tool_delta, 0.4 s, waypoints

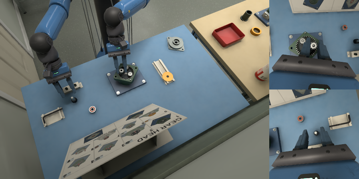R -270 668 276, 25 82 -52, -91 0 -42, 40. L -39 649 384, 12 80 -59, -98 0 -20, 25. Base. Camera 763, 3 92 40, 100 -3 0

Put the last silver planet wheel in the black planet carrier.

R500500500 L496501507499500502475 B500500500
